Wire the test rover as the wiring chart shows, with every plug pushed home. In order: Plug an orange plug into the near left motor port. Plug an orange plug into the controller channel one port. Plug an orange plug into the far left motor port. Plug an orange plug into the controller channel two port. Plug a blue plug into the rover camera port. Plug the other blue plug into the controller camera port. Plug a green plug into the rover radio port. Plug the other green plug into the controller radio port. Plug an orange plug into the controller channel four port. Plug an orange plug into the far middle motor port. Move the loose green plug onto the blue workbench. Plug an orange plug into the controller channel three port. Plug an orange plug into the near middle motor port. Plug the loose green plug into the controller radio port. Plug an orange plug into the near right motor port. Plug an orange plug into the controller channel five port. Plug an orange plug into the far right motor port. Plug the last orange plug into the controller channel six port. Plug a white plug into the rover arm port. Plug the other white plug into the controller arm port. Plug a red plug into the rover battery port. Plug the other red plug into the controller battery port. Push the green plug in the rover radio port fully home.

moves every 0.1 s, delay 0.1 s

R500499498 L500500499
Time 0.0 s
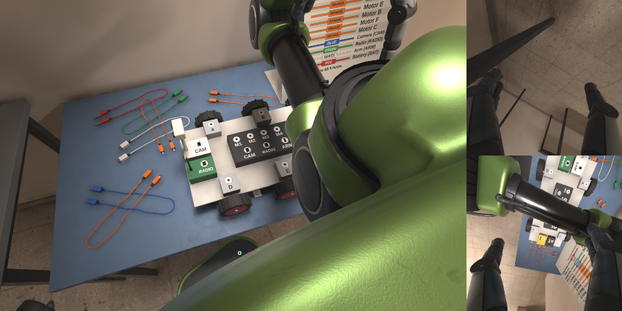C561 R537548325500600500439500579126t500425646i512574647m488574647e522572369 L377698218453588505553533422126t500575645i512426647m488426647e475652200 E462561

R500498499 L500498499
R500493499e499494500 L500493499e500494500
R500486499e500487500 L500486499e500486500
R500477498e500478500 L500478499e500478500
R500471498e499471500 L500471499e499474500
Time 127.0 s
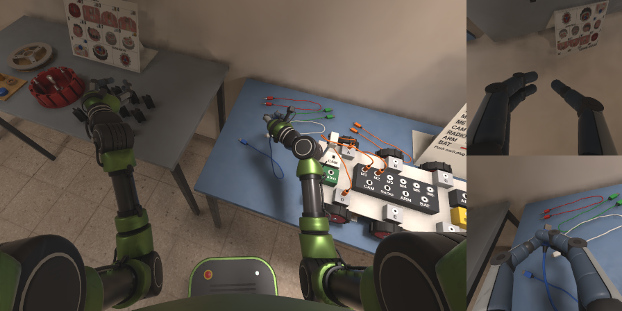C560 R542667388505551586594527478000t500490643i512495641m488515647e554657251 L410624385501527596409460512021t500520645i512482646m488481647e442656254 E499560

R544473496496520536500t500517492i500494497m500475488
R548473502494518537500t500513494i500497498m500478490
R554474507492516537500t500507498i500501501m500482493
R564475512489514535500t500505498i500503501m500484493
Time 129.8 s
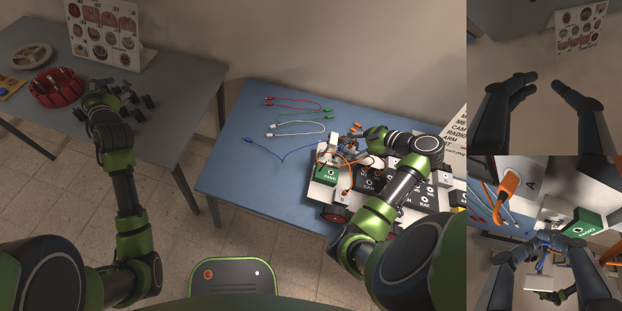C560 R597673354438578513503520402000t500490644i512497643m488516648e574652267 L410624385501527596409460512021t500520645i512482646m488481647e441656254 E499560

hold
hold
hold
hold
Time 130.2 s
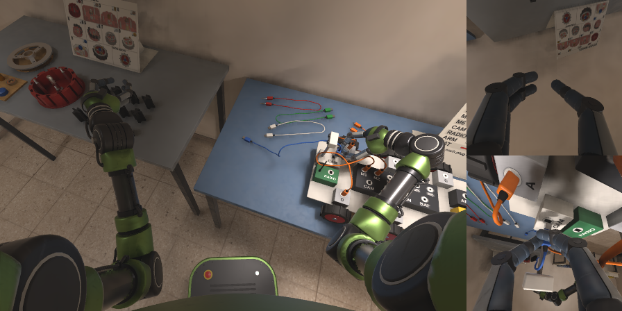C560 R597673354438578513503520402000t500490644i512497643m488516648e574652267 L410624385501527596409460512021t500520645i512482646m488481647e441656254 E499560

hold
hold
R499501499500500503500
R499503500499500506500
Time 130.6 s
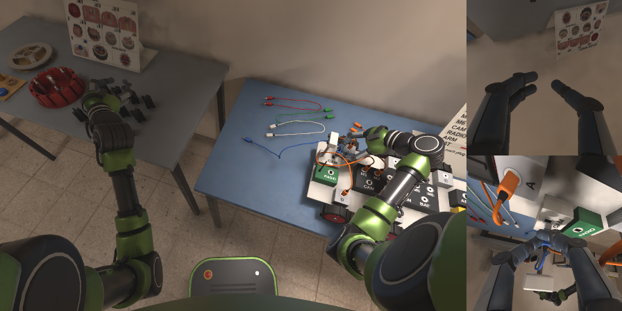C560 R597673354438577513503520402000t500490644i512497643m488516648e574652267 L410624385501527596409460512021t500520645i512482646m488481647e441656254 E499560

R499504500499500507500
R499505501499500506500
R499505500
R499506500
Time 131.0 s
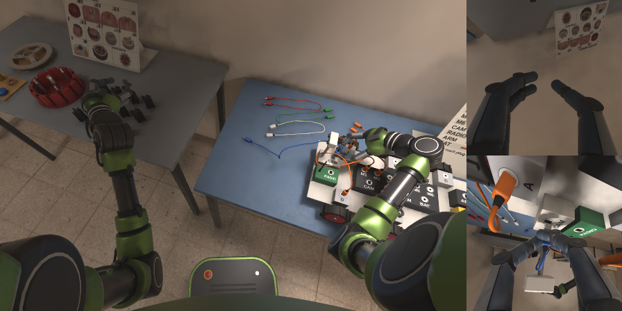C560 R597675354433573513502519402000t500490644i512497643m488516648e575652268 L410624385501527596409460512021t500520645i512482646m488481647e441656254 E499560

R499506499
R499507499
R499507499
R499509499t500511495m500484494
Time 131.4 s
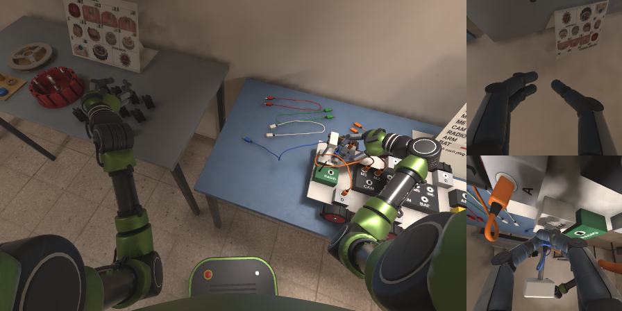C560 R597677354433573513502519402000t500490644i512497643m488516648e575652268 L410624385501527596409460512021t500520645i512482646m488481647e441656254 E499560

R499509499t500513494i500497498m500482493
R499509499t500516492i500495497m500480492
R499508499t500518491i500493496m500478491
R499508499t500520489i500492496m500476490
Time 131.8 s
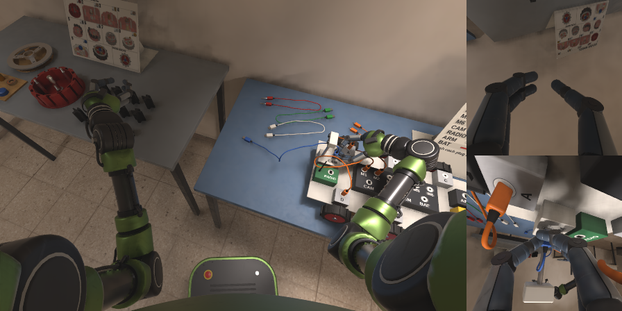C560 R597679355432573513502519402000t500491643i512496642m488516647e576652269 L410624385501527596409460512021t500520645i512482646m488481647e441656254 E499560

R498507499t500522487i500490494m500474488
Ri500491495
hold
Rt500521488
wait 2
R499501499
R499498499m500475489
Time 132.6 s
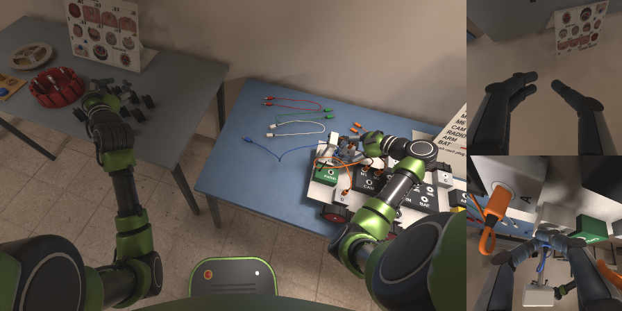C560 R597680355432573513502519402000t500491643i512495641m488516647e575652268 L410624385501527596409460512021t500520645i512482646m488481647e441656254 E499560

Rt500514493i500499499m500481492
Rt500499500i500514504m500494497
Rt500489502i500521505m500503499
Rt500487503i500523505m500503499
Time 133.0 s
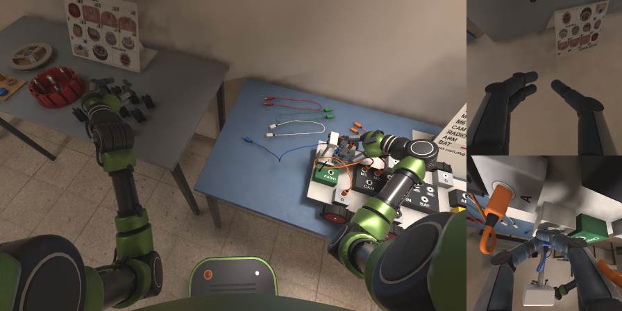C560 R597679354433573512502518402001t500490643i512499642m488517647e575652268 L410624385501527596409460512021t500520645i512482646m488481647e441656254 E499560

Rt500487502i500525505m500503499
R498499499t500495501i500522503m500502499
Ri500517502m500501500
hold
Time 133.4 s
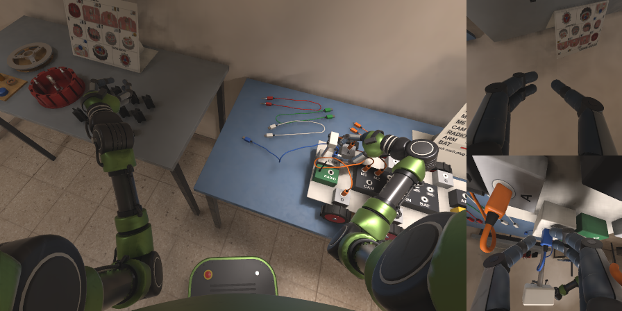C560 R597679354433573513502519402026t500478646i512520646m488520646e575652268 L410624385501527596409460512021t500520645i512482646m488481647e441656254 E499560

R502496498t500501500
R504491497
R509481497i500507502
R512469497i500501501
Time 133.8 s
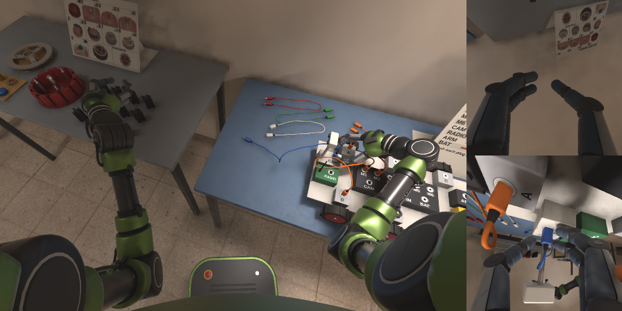C560 R597678354433573513502518402029t500479646i512529647m488520647e576652268 L410624385501527596409460512021t500520645i512482646m488481647e441656254 E499560

R516452497504500496500i500497500
R517440498507499492500i500495500
R511440503511492485500i500494500
R501448510512483479500i500494499
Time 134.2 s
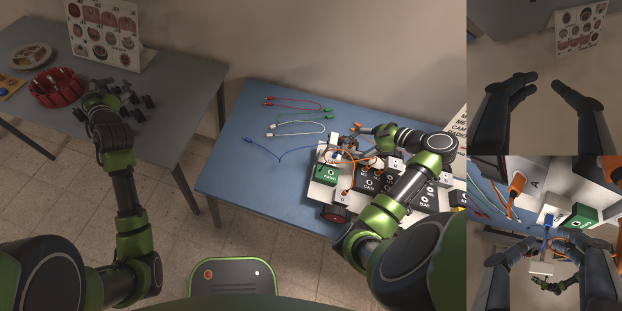C560 R602663354436576516503523403028t500479646i512527648m488520647e580650271 L410624385501527596409460512021t500520645i512482646m488481647e441656254 E499560

R492463516511475476500i500494499
R486474519509470476500
R484484520507466477500
R482490520506465479500t500496500i500503500m500504500
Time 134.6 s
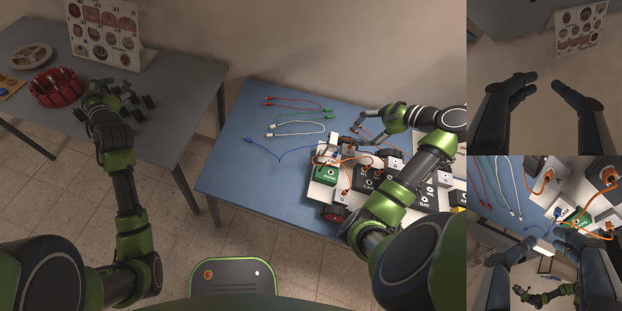C560 R602652358452587512530529409025t500479646i512521647m488520647e582647277 L410624385501527596409460512021t500520645i512482646m488481647e441656254 E499560

R481494520508464479500t500487500i500512500m500513500
R480497519510465480500m500512500
R479500519515468480500
R477503519520470480500
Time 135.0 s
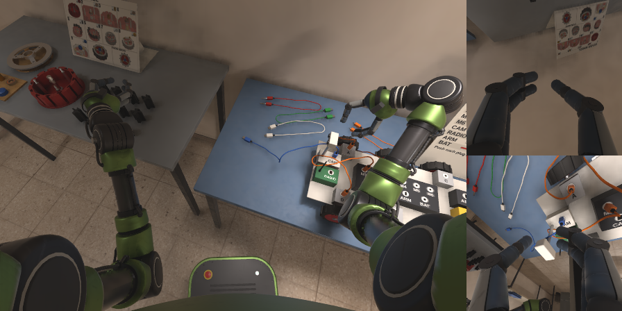C560 R596650365474596505573523435046t500468646i512531647m488531647e581642288 L410624385501527596409460512021t500520645i512482646m488481647e441656254 E499560

R475506519523471481500
R473509519524471481500
R472510519523470482500
R471511518523470483500
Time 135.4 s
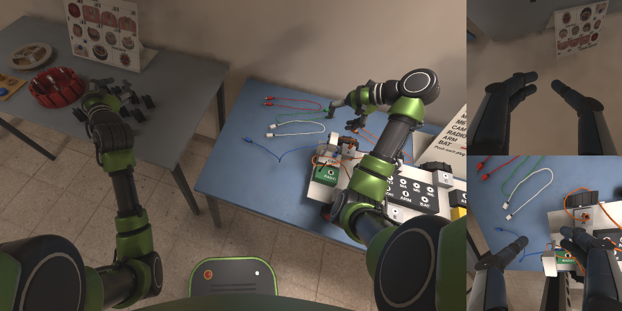C560 R589651371489597520591518463050t500466646i512533647m488533647e576644288 L410624384501527596409460512021t500520645i512482646m488481647e441656254 E499560

R469511518523469484500
R468512517523468484500
R466512517522467485500
R464512516522467485500
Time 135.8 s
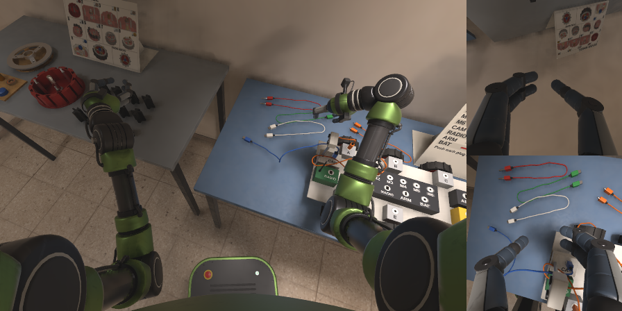C560 R580655378496591542600504500050t500466646i512533647m488533647e570647285 L410624385501527596409460512021t500520645i512482646m488481647e441656254 E499560

R461512516521466486500
R458513515521465487500
R454514513520464489500
R449516511518463490500
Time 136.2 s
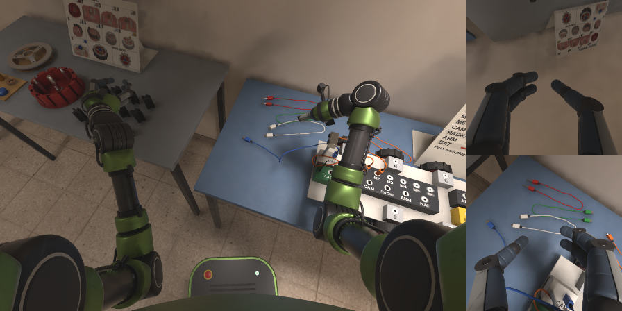C560 R568659384491579560592484535050t500466646i512533647m488533647e566649282 L410624385501527596409460512021t500520645i512482646m488481647e441656254 E499560

R444520510516462492500
R439525508514461493500
R435533506511461496500
R432541504507463498500
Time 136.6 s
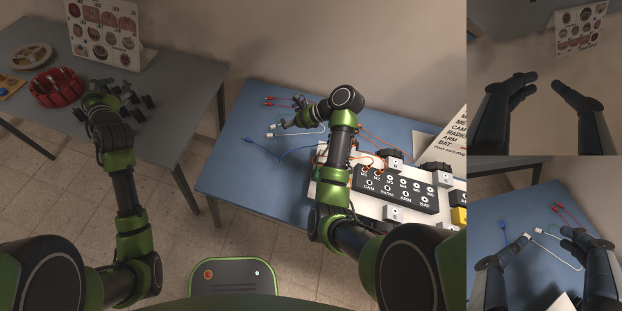C560 R550665388472569566568466565050t500466646i512533647m488533647e562649283 L410624385501527596409460512021t500520645i512482646m488481647e441656254 E499560

R433548502504467500500
R437551500501472501500
R449550499495480502500
R463546498489487501500
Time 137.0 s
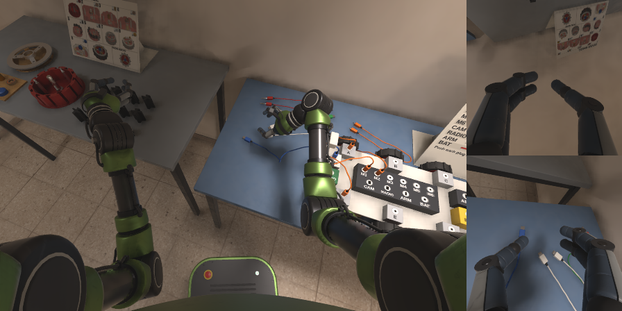C560 R526682389447566553536461584050t500466646i512533647m488533647e556646289 L410624385501527596409460512021t500520645i512482646m488481647e442656254 E499560

R478535498487493501500
R488523499488497500500
R495512499
R498506499
